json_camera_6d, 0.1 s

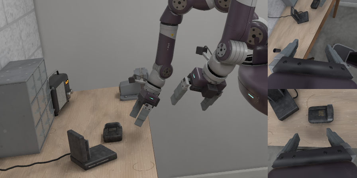R 9 117 1768, -46 87 16, -18 -27 95, 94. L 166 39 1322, -41 62 67, 90 18 39, 94. Camera 699, -11 -95 -29
{"right": {"position": [0.009, 0.117, 1.768], "rotation": [-0.869, -0.408, -0.281, -0.182, -0.266, 0.947], "gripper": 0.094}, "left": {"position": [0.166, 0.039, 1.322], "rotation": [-0.122, -0.768, 0.629, 0.904, 0.175, 0.390], "gripper": 0.094}}

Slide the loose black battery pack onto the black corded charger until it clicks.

{"right": {"position": [0.006, 0.125, 1.770], "rotation": [-0.870, -0.408, -0.278, -0.178, -0.266, 0.947], "gripper": 0.054}, "left": {"position": [0.166, 0.039, 1.322], "rotation": [-0.122, -0.768, 0.629, 0.904, 0.176, 0.390], "gripper": 0.094}}
